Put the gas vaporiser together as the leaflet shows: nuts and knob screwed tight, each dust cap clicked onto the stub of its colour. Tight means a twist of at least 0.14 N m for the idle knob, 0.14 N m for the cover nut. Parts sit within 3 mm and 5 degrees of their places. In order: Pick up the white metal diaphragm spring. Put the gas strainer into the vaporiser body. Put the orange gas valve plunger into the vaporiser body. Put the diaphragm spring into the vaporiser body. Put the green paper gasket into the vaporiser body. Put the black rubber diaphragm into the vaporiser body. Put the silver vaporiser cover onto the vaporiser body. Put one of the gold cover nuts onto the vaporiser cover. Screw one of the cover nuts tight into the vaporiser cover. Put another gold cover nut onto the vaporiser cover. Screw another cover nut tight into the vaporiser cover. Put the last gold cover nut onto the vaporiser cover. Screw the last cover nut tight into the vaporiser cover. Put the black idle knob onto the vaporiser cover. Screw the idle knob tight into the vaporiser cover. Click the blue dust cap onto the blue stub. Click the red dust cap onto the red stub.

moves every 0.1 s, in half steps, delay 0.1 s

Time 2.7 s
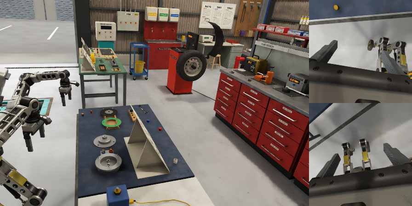C524 R364666478500600500500500400110e337644419 L346678628500600500500500400110e275638633

hold
L504496491501500497500
L512492476499500494500
L522484455500500491500
L532478439500500487500
L536474428500500482500
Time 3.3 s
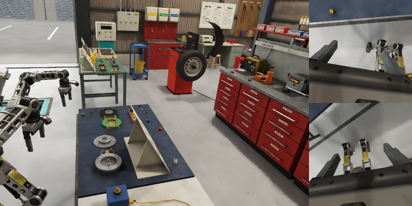C524 R364666478500600500500500400110e337644419 L349676621505600501500501400110e276637632

L536474424500500482500
L534474425498500483500
L534474425498500483500
L533474423499500480500
L534474420499500480500
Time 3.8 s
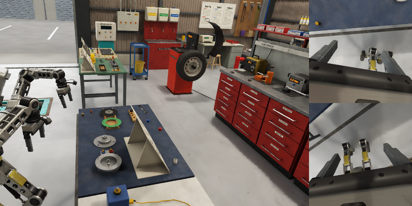C524 R364666478500600500500500400110e337644420 L359669601521598501500501400110e280628627

L535472422500500482500
L536470424498500483500e529478477
L535470427498502483500e538492487
L537472430500502482500e542496490
L536474428500500482500e542492486
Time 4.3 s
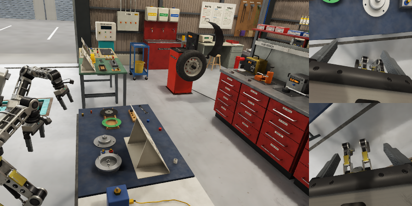C524 R364666478500600500500500400110e337644420 L368661581536593501500501400110e287621620

L537474426497500481500e544490480
L537474426497500481500e546490477
L536474428500500482500e547490474
L534472429500500482500e547490470
L534472425500502482500e548492467
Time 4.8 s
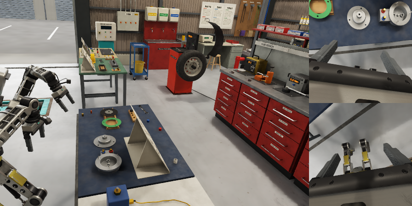C524 R364666478500600500500500400110e337644420 L377654561551586501500501400110e299618613

L529476434499502485500e545496469
L524482450498500487500e538500477
L515488472e525502487
hold
L502500499
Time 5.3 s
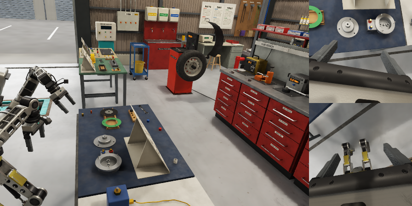C524 R364666478500600500500500400110e337643420 L384649548560580500500500400110e310617606

L500500500
hold
B500500502
B500500506
B500500512
B500500518
B500500524
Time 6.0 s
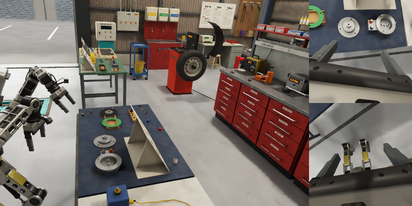C524 R364666480500600500502500400110e339644421 L383649550560580501502500400110e308617607

B500500529
R501500502 L499500503 B500500535
B500500541
B500500546
B500500551
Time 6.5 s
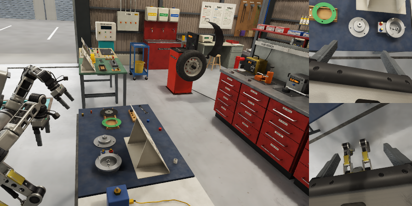C524 R368666491500600500513500401110e349643430 L378649563559580508514500401110e297617611

B500500555
B500500560
B500500564
L500500500502500499500 B500500568
B500500572
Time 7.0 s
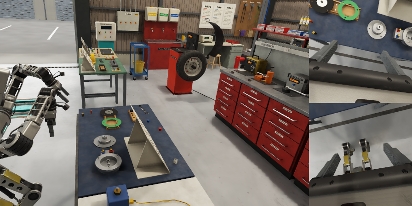C524 R370666513500600500534500406110e365643449 L365649585556580520534500406110e275617615

R498500501 L498500501 B500500575
B500500578
B500500580
B500500582
B500500584
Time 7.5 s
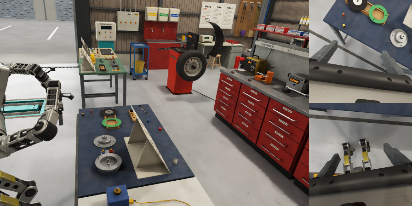C524 R366666542500600500559500420110e379643479 L340649609548580536559501419110e246617612

B500500585
B500500586
B500500587
B500500587
B500500586
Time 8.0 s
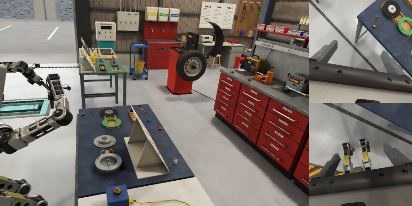C524 R352666571500600500582500442110e385643515 L306649627534580550582500442110e216617600

B500500585
B500500584
B500500582
B500500580
B500500577
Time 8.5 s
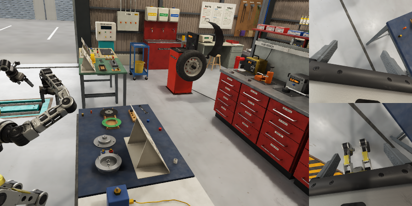C524 R329666594500600500596500471110e378643552 L269649633517580558596500471110e191617579

B500500575
B500500572
B500500568
B500500564
B500500560
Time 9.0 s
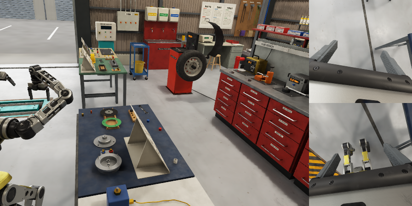C524 R305666607500600500600500498110e363643580 L236649628501580560600500498110e176617555

B500500555
B500500550
L503500501 B500500545
B500500540
B500500535
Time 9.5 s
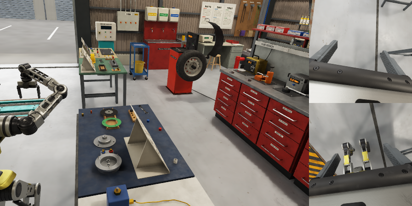C524 R285666612500600500598500518110e348643598 L213649619488580559598500518110e170617536

B500500529
R503500501 B500500524
B500500518
L501500502 B500500512
hold
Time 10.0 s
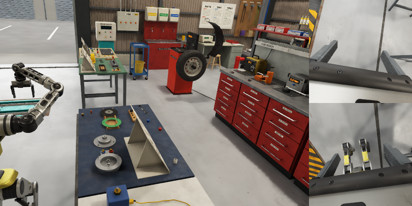C524 R275666614500600500596500529110e339644605 L203649613482580558596500529110e168617525

hold
hold
hold
hold
B503500500
B509500500
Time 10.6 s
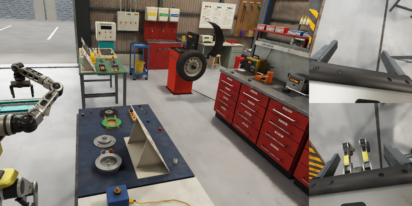C524 R274666614500600500596500529110e338644606 L202649613482580558596501529110e168617525

B516500500
B524500500
B533500500
B540500500
B546500501
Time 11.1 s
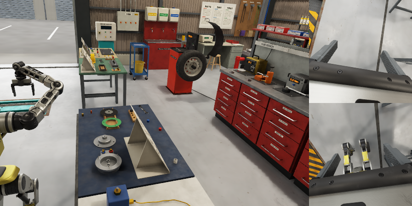C524 R272665623500600500596500529110e335644616 L199649622482580558596501529110e165617534

B552500501
B557500500
B562500500
B566500500
B568500501
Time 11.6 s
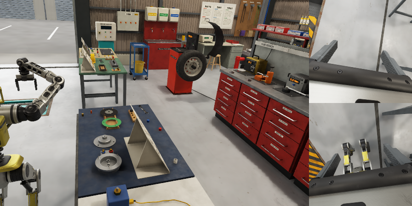C524 R263666651500600500596500529110e327644643 L191649650482580558596501530110e157617562

B570500501
B572500500
B572500500
B571500500
B570500501
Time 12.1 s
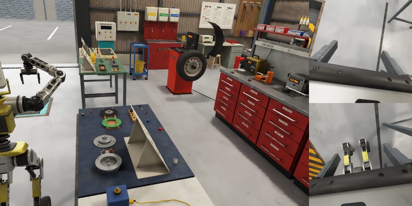C524 R252666688500600500596500530110e315644680 L179649686482580557596501530110e145617598

B567500501
B564500500
B560500500
B555500500
B549500500
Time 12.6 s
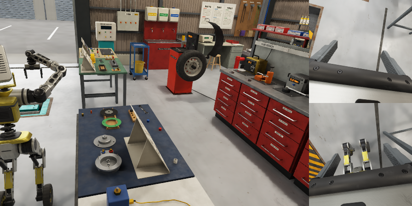C524 R241666722500600500595500530110e305644714 L169649720482580557595501530110e135617632

B543500500
B537500501
B530500501
B522500500
B513500500
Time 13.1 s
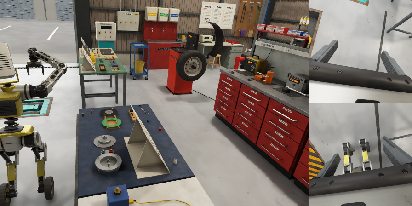C524 R234666743500600500595500530110e298644735 L162649741482580557595501530110e128617653

B506500500
B503500497
B507500491
B513500485
B520500479
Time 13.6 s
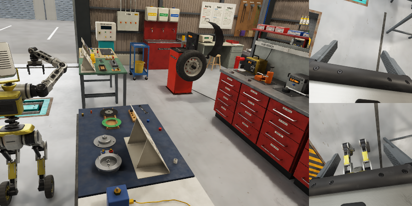C524 R234665747500600500596500529110e298644739 L162649746482580558596501529110e127617659

B526499472
L501500502 B532499466
B537499460
R501500502 B541499455
B546498449
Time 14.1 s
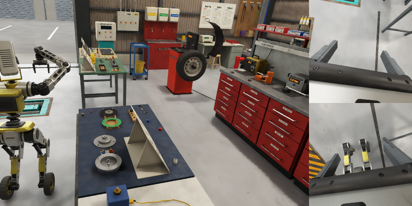C524 R242666760500600500598500518110e304644745 L170649767489580559598501518110e126617684

L503500501 B550497444
R503502501 B555497440
B558497436
B562496431
B565495427
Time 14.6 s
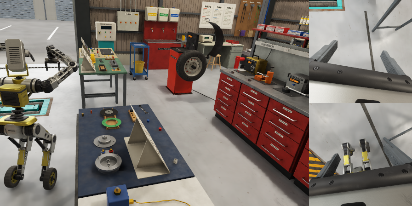C524 R260666782500600500600500497110e318644754 L192649804502580560600501497110e131617732

B568495425
B570495423
B572495421
L503500501 B573495419
B573494418
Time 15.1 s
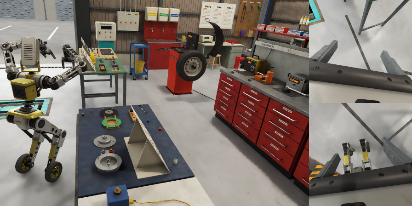C524 R292666804500600500595500469110e339644760 L232649845518580557595501469110e154617793

B574494418
B574494418
B574495418
B572495419
B571495421
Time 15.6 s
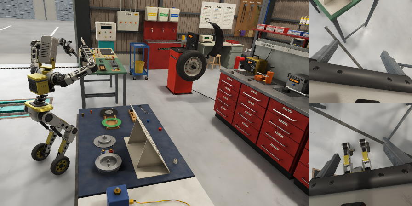C524 R331666816500600500581500441110e363644760 L287649874535580549581501441110e197617848

B569495424
B567495426
B564496429
L499500498 B560496433
B557497437
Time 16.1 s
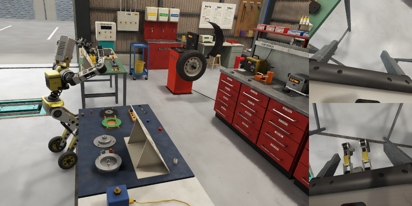C524 R370666817500600500561500421110e384644754 L343649884547580537561501421110e249617885

B553497441
B549498446
B544498451
B539498457
B533499463
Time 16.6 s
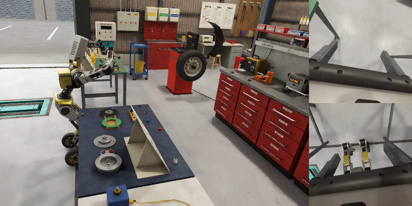C524 R398666810500600500543500410110e399644746 L386649881554580526543501410110e294617903

L498498501 B528499468
R498498501 B523500474
L498500501 B518500481
R499500503 B511500488
B505500494
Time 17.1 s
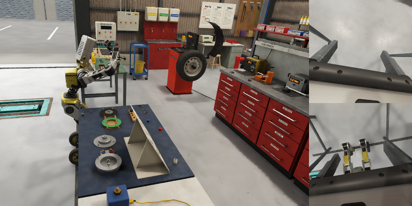C524 R411666804500600500532500405110e405644740 L408649876557580520532501405110e319617908

L497498499 B504500498
B508500500
B516500500
B524500500
B532500500
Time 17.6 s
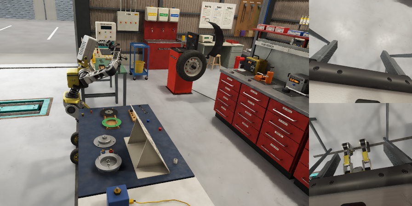C524 R415666805500600500531500405110e409644741 L412649877557580519531501405110e324617909

B539500500
B545500500
B550500499
B556500499
B561500500
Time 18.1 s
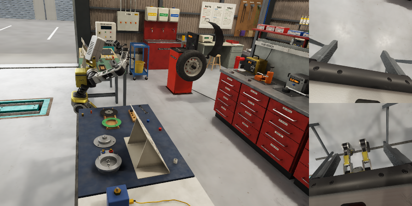C524 R436666811500600500531500405110e429644747 L433649883557580519531501405110e345617916

B564500500
B567500499
B570500499
B571500500
B572500500
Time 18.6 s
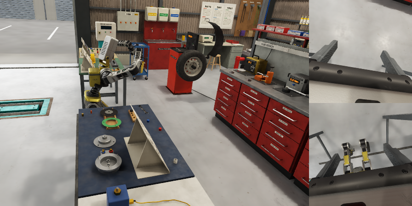C524 R469666822500600500531500405110e463644758 L467649894557580519531501405110e379617927

B572500500
B571500499
B569500499
B566500500
B563500500
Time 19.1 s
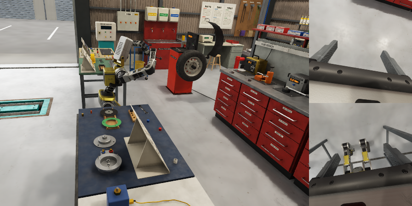C524 R506666834500600500531500405110e499644770 L504649906557580519531501405110e415617939

L498500501 B559500500
B554500499
B549500499
B543500500
B536500500
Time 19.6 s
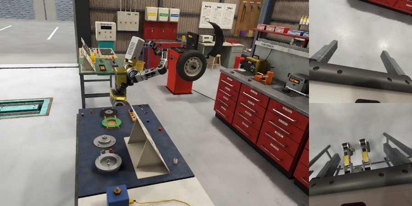C524 R536666843500600500531500405110e528644779 L533649915557580519531501405110e445617948

B529500500
B521500500
B514500500
hold
B503500498
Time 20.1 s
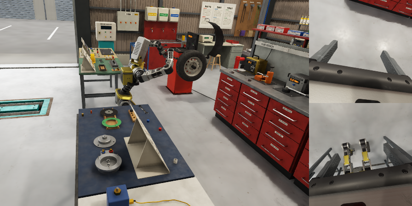C524 R549666848500600500531500405110e542644784 L547649920557580519531501405110e458617953

B506500494
B512500488
B518500483
B523499478
L502500499 B528499472
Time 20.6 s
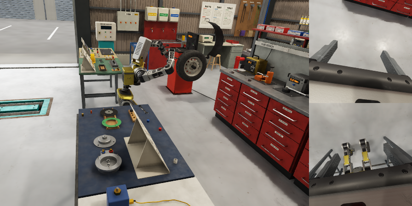C524 R553666846500600500528500404110e545644782 L553649918558580517528501404110e466617954

B532499467
B537499463
R499500498 B542498458
B546498454
B550498450
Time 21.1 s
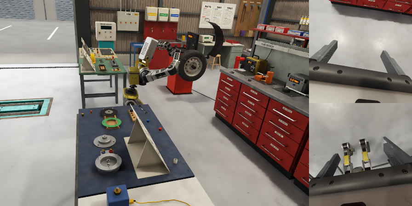C524 R569666837500600500515500401110e553644775 L579649909560580510515500401110e497617955

B553498446
L502500499 B557497442
B561496438
B564496435
B566496433
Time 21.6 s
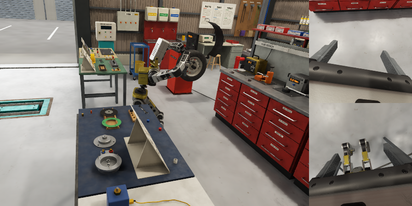C524 R593666818500600500494500400110e563644761 L617649886560580497494501400110e546617948

L499500498 B568496431
B571495429
B573495427
B574495426
B574495425
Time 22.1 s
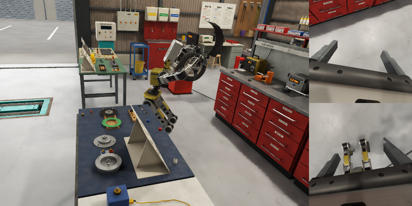C524 R616666788500600500469500405110e572644741 L657649848557580482469501405110e605617926

R499500498 B574495424
B574495424
B575495425
B574495425
B573495426
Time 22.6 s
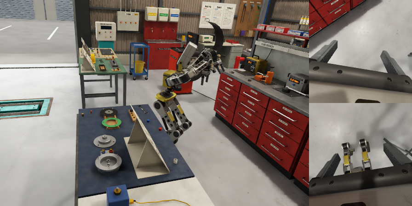C524 R631666751500600500443500418110e576644717 L687649796550580466443501418110e659617886

B572495427
B570495429
B568495432
B565496434
B562497437
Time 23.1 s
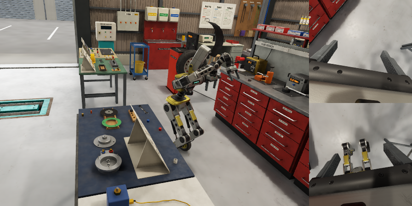C524 R635666712500600500423500436110e573644694 L701649741539580454423501436110e699617835

B559497440
B556497444
R500500500 B552497447
B548498451
B544499455
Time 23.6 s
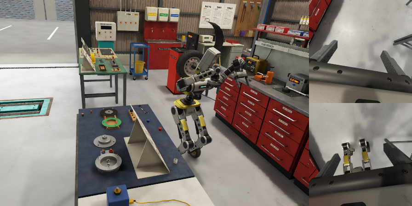C524 R631666680500600500411500454110e566644677 L702649694528580447411501454110e720617786

L501500502 B540499460
B535499465
B530499469
B526499474
B521500480
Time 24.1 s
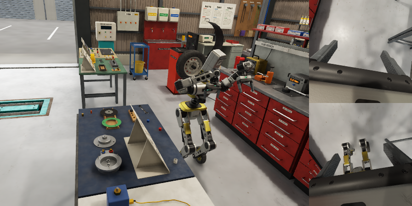C524 R624666661500600500405500468110e560644667 L696649664520580443405501468110e728617753

B515500485
R503498501 L502500504 B509500490
B504500495
R501500502 B505500499
B511500500
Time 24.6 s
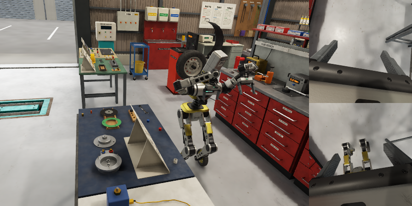C524 R621666654500600500404500473110e558644663 L693649654517580442404501473110e729617741

L501500497 B522500500
B532500500
B541500500
B548500500
B555500500
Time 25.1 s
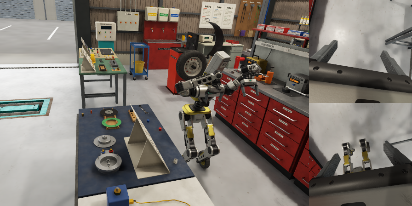C524 R625666642500600500404500473110e561644651 L697649642517580442404501473110e733617728

B560500499
B565500499
B568500499
B569500500
B568500500
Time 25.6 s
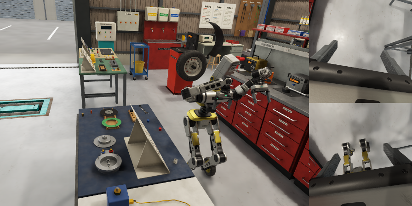C524 R633666610500600500404500473110e570644619 L706649610517580442404501473110e742617696

B567500500
B565500499
B561500499
B555500500
B548500500
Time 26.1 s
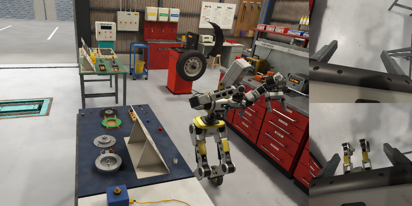C524 R643666575500600500404500473110e579644585 L715649575517580442404501473110e751617662

B540500500
B532500500
B523500500
B513500500
hold
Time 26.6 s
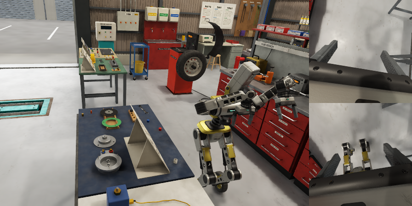C524 R648666556500600500404500473110e585644565 L721649555517580442404501473110e757617642

hold
hold
hold
hold
hold
hold
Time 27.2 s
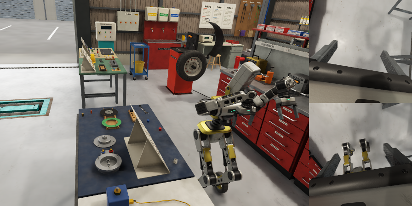C524 R649666555500600500404500473110e585644565 L721649555517580442404501473110e757617641

B500500497
B502500492
B504500485
B505500478
L499500498 B506500471
R498500501 B508500465
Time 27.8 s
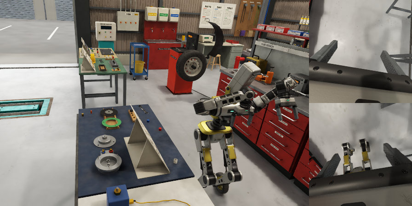C524 R645666554500600500403500477110e582644566 L717649551514580441403501477110e757617636

B510500459
L499502498 B512499453
B513499447
L497500499 B513499442
B514499437
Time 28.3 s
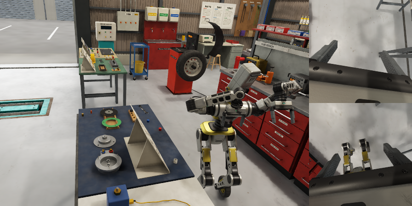C524 R629666552500600500400500493110e569644574 L700649537505580440400501493110e753617614

B516499433
R498500501 B517499428
B518499425
B518499422
B519499419
